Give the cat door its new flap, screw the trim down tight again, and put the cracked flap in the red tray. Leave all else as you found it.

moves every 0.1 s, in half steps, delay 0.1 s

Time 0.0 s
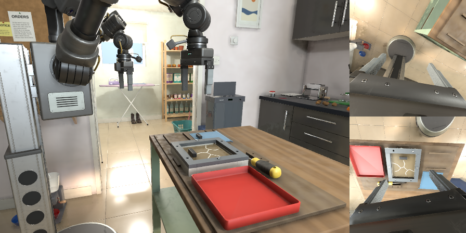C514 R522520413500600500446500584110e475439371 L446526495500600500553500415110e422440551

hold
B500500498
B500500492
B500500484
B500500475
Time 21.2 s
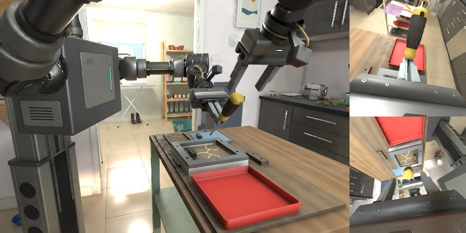C514 R545513367481578560405500470066e490457320 L539539388526555421405501470005e527501506

R498500505
hold
hold
hold
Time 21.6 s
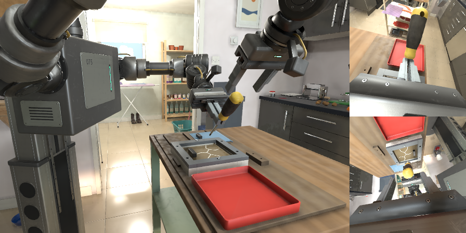C514 R545513368479574564405500470066e490459318 L538539388526555420405500470005e527501506

hold
R495510511502500501500 L498498499498500499500
R492524523
R485542537
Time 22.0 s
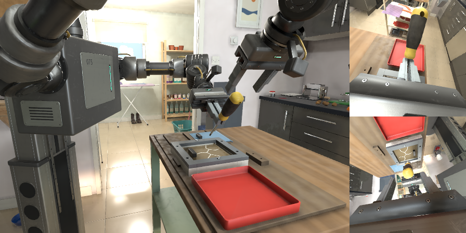C514 R544514369479573565405500470066e490460318 L538539388526554420405501470005e527501506

R484552545501500498500e502548466
R484550545 L500500500
R485542537
R490528526
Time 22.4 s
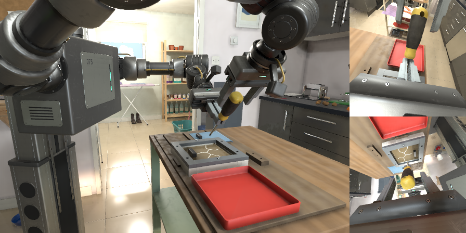C514 R541524377479573565405500469066e491469312 L538539388526554420405501470005e527501506

R494518517
R498508510
hold
hold
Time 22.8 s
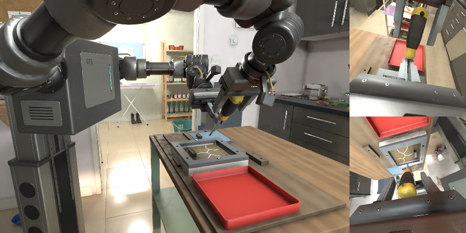C514 R540528381479573565405500470066e492473311 L538539388526554420405501470005e527502506

R500500500500500500460
R500500500500500500460
R500500500500500500460
R498500499500500500460
R498500499500500500460
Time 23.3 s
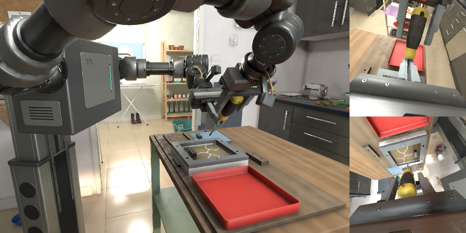C514 R540528381480573565405500470046e492473311 L538539388526554420405501470005e527502506

R499500502500500500467
R499500502
hold
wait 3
L500500500500500500540
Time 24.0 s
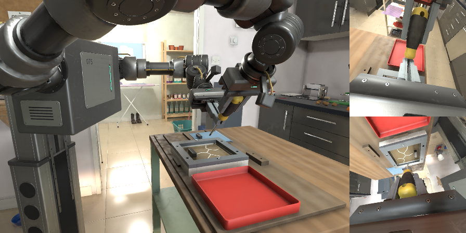C514 R540528381480573565405500470033e492473311 L538539388526554420405501470005e527502506

L500500500500500500540
L500500500500500500540
L500500500500500500540
L500500500500500500533
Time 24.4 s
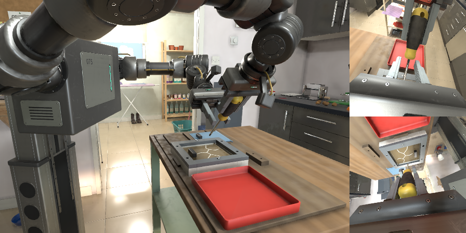C514 R540528381480573565405500470033e492474311 L538539388526554420405501470042e527502506

hold
hold
hold
R499498502498500499500 L499498502500500500540
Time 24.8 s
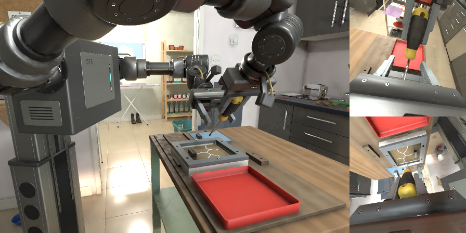C514 R540528381480573565405500470033e492474311 L538539388526554420405501470068e527502506

R498498504490500498500 L498496505500500500540
R496496509479500493500 L497494507500500500528
R495494515466500489500 L495496511
R495494520454500486500 L497506512502500501500e501494507
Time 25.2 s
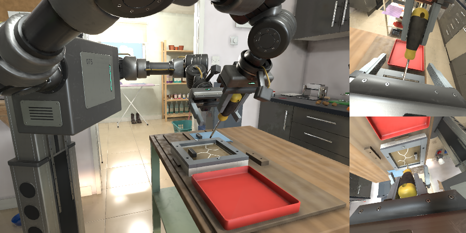C514 R540528382482580558405501470033e492471313 L538538389526554420405501470110e527501507

R494492523448500485500 L497526512504500502500e502500505
R494488523446500484500 L498550510507500503500e502520501
R495488522446500484500e497420604 L499572508509500504500e501536494
R497488516452500485500e490424603 L498570504510500502500
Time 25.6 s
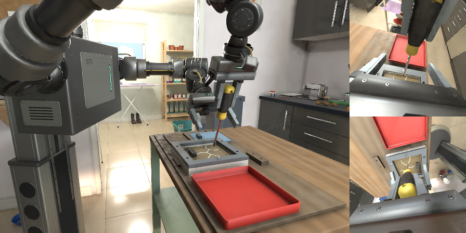C514 R539526387492596525405500470033e494457328 L537545391525557422405500470110e527502508

R496492514462498487500e493450587 L497554501508502501500
R496494509476486491500e498478556 L497528501
R497500503486468496500 L500514500502500501500
R500504500496444498500
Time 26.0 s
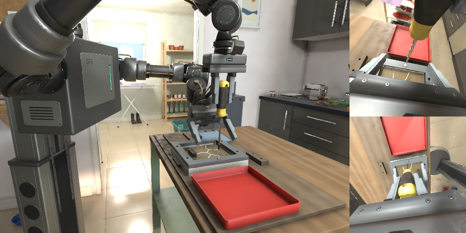C514 R538525390500600501407500463033e493446345 L537555391523561424404500471110e527508506

R500508500500420500500
R498510499500406500500 L500500500
R498510499500400500500
R500510500501400498500e490484507
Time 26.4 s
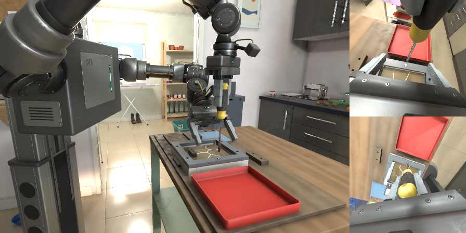C514 R538527389500600500442500419033e492445347 L537555391524561424404500470110e527508506

R500510500501404498500
R500508500500420500500
R500506500500446500500
R499502502500470500500
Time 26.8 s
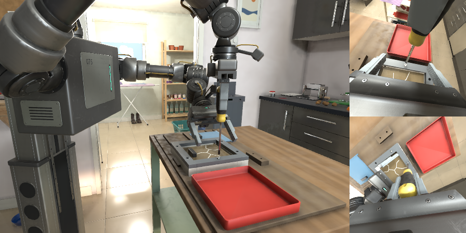C514 R538529389500600500500500400033e490442349 L537555391524561424404500470110e527508506

R500500500500486500500
hold
hold
R498500499500500500500
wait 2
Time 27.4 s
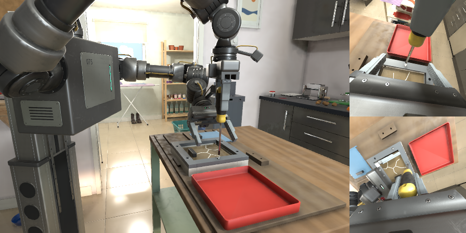C514 R538529389500600500509500400033e490442349 L537555391524561424404500470110e527508506

hold
R497504501
R497510501
R497516501
R498516499
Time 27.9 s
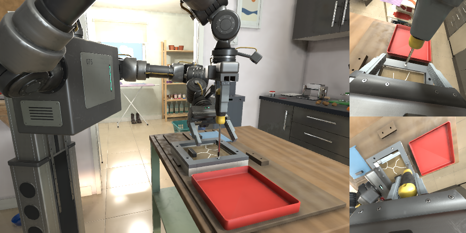C514 R538531389500600500509500400033e491442349 L537555391524561424404500470110e527508506

R498512499
hold
R500506500
hold
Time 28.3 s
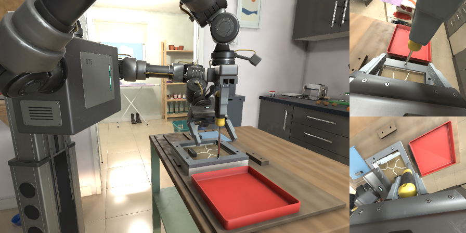C514 R537532389501600500509500400033e491443348 L537555391524561424404500470110e527508506

hold
R500506500500452500500
R499506502500406500500
R499506502500382500500
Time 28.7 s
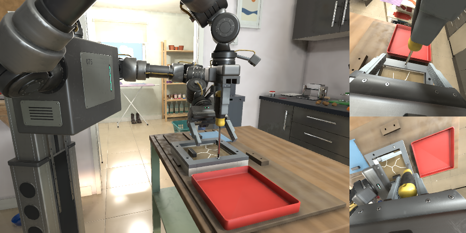C514 R537532390500600500530500405033e491443349 L537555391524561424404500470110e527508506

R499506502500380500500e493490510
R499506502502380501500e500500500
R499506502501382503500e502502501
R498506504501380503500e503506497
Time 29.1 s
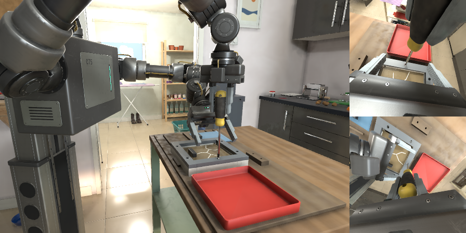C514 R537532390501600500591499458033e489440351 L537555391524561424404500470110e527508506

R497506503502380501500e503504497
R497506503501380503500e502504495
R497506501501380503500
R497506501501380503500
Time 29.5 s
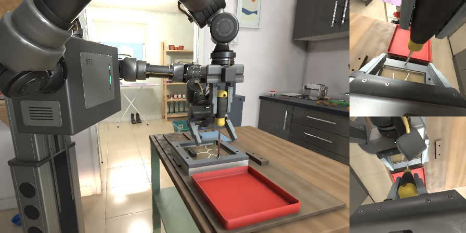C514 R537532390501600499592499539033e489440351 L537555391524561424404500470110e527508506

R496506500501388503500
R495506502501428503500
R497506501500470504500
hold
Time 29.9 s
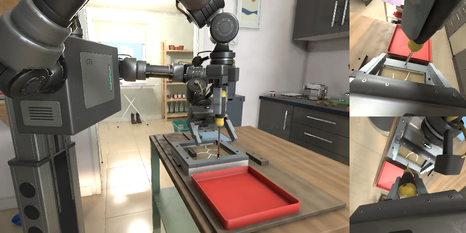C514 R537532390502600500551499586033e487437353 L537555391524561424404500470110e527508506

hold
hold
R497498501
R502490501501508503500
R504490502501548503500
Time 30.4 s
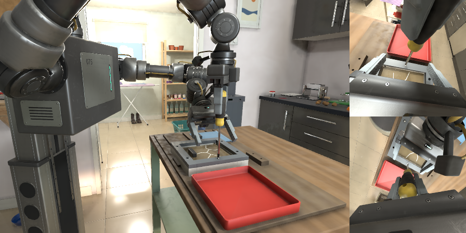C514 R537532390501600500550499587033e487437353 L537555391524561424404500470110e527508506

R503494499500594500500
R500500500500618500500
R499500497500622500500
R498500499500622500500
